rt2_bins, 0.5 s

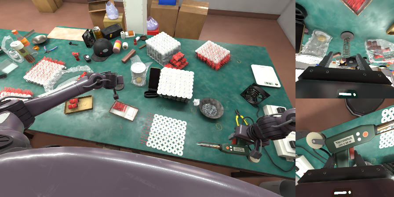R 374 -373 921, 6 -2 -100, 19 98 0, 54. L 605 321 917, 61 22 -77, -36 93 -2, 75. Base. Head 12 58. Camera 123 13 1567, 52 11 -85, 21 -98 0

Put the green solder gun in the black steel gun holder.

0 121 122 127 130 138 126 151 152 155 131 138 114 92 80 128 128 128 128 128
